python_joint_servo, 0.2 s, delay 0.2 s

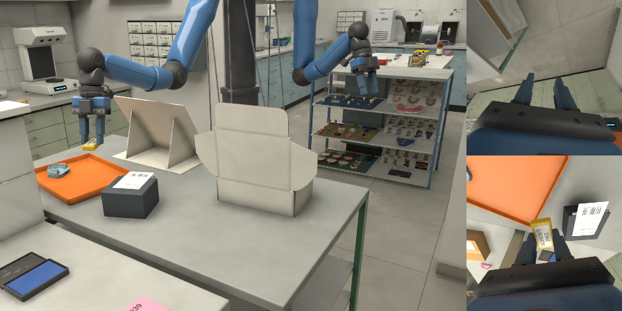R joints 64 30 83 6 -100 -32, 349 -712 177, 18 -14 -97, 51 86 -3, 34. L joints 13 -8 140 5 -111 -10, 405 271 224, 38 0 -93, 0 100 0, 41. Torso joints 843. Base. Camera 1505 -816 526, -85 40 -35, 44 90 -2
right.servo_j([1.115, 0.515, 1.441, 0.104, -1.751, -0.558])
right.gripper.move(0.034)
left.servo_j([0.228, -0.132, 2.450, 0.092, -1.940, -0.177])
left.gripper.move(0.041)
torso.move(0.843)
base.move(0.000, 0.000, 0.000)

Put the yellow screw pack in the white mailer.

right.servo_j([0.965, 0.322, 1.874, 0.151, -1.899, -0.782])
right.gripper.move(0.000)
left.servo_j([0.228, -0.132, 2.450, 0.093, -1.940, -0.177])
